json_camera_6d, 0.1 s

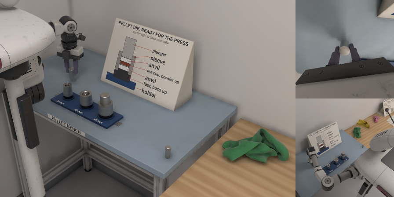R -347 -128 1935, -2 84 54, 94 20 -28, 31. Base. Camera 992, 0 -84 -54
{"arm": {"position": [-0.347, -0.128, 1.935], "rotation": [0.345, -0.503, 0.792, 0.938, 0.200, -0.282], "gripper": 0.031}, "base": [0.000, 0.000, 0.000]}

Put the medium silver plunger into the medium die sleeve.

{"arm": {"position": [-0.338, -0.155, 1.893], "rotation": [0.370, -0.499, 0.784, 0.929, 0.213, -0.303], "gripper": 0.021}, "base": [0.000, 0.000, 0.000]}
